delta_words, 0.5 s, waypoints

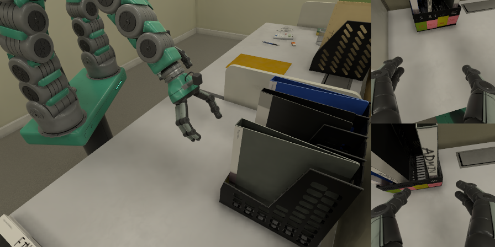R 32 388 457, 50 77 -40, -65 2 -76, 90, tips 0 -54 146, 12 53 147, -12 53 147. L -67 394 806, 44 73 -52, -78 2 -62, 119, tips 0 69 146, 12 -68 147, -12 -68 147. Camera 645, -4 64 77, 100 6 0

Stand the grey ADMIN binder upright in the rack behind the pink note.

done
